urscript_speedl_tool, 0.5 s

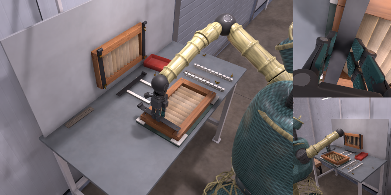R 61 1034 945, -1 100 0, 64 0 77, 32. Base. Camera 1127, 0 69 72, 100 0 0

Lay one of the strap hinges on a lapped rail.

speedl(in_tool([-0.014, -0.008, 0.019, 0.00, 0.00, -0.06]), a=5)
rq_move(255)
set_base([0.000, 0.000, 0.000])
